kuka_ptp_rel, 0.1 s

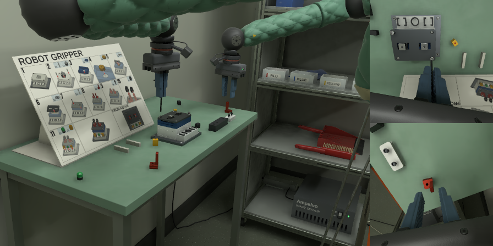R joints 80 35 -101 97 -101 73 -38, 776 -110 875, 0 0 -100, 98 21 0, 26. L joints 68 57 -82 115 74 -85 -112, 678 273 946, 0 0 -100, -16 99 0, 3. Torso joints 776. Base. Camera -243 906 1224, 74 -59 -32, -61 -79 4

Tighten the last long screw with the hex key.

L: PTP_REL {A1 -0.17, A2 -0.29, A3 0.52, A4 0.22, A5 -0.04, A6 -0.49, A7 9.41}
L: GRIP(0.0)
